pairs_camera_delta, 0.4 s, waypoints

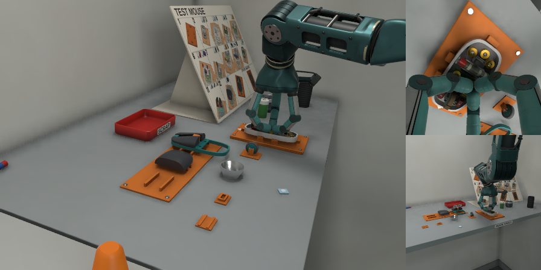R 154 -7 804, -6 96 27, -26 24 -94, 4, tips 0 -10 137, 9 5 137, -9 5 137. Base. Camera 307, 8 -92 -38

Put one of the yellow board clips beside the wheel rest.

position x=+0 y=+1 z=-2 rotation rx=-3.3 ry=-0.2 rz=-0.7 grip=-4 thumb thumb_x=+0 thumb_y=+13 thumb_z=-10 index index_x=-17 index_y=-10 index_z=-16 middle middle_x=+17 middle_y=-10 middle_z=-15 | base forward=+0 left=+0 turn_left=+0.0
